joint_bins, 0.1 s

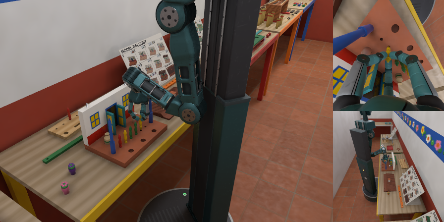R joints 45 -18 134 -41 -103 -114, 165 -187 101, 1 -1 -100, 57 82 -1, 8, tips 0 -12 152, 10 5 152, -11 7 152. Torso joints 710. Base. Camera 424 821 774, -30 -79 -53, -94 35 0

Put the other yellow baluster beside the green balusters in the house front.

128 128 128 128 129 128 0 128 128 128 128 128 128 128 127 128 128 128 128 128
